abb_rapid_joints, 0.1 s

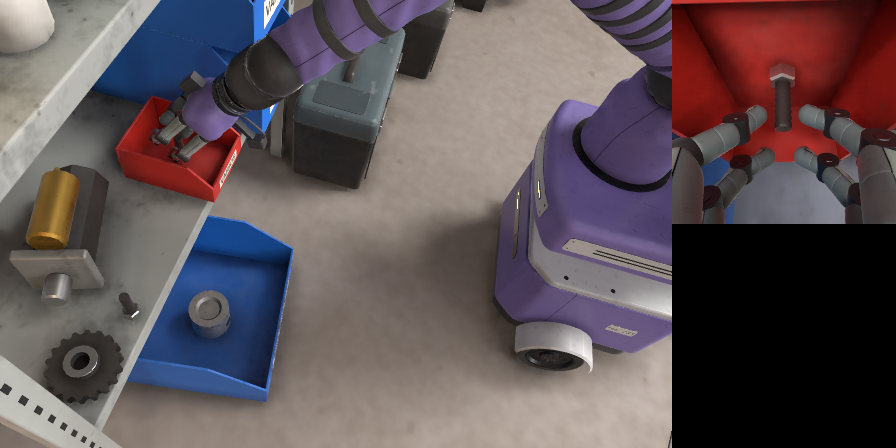R joints -29 53 -14 86 -52 6 -16, 759 190 64, 67 0 -75, -1 100 0, 23, tips 19 -20 147, 18 19 147, -18 16 146, -18 -16 146. Torso joints 52. Camera 447 673 677, 4 -55 -83, -96 -25 12
MoveAbsJ [-28.5,52.7,-14.0,85.7,-51.8,5.6,-16.3], vmax, fine, tool0;
g_MoveTo 23.3;
Set_thumb [18.7,-20.0,146.8];
Set_index [18.4,19.2,146.9];
Set_middle [-18.4,15.5,146.0];
Set_ring [-18.4,-15.5,146.0];
Set_torso [51.6];

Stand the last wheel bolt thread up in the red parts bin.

g_MoveTo 24.1;
Set_thumb [18.7,-19.8,146.0];
Set_index [18.4,20.2,146.1];
Set_middle [-18.4,19.5,147.0];
Set_ring [-18.4,-19.5,147.0];
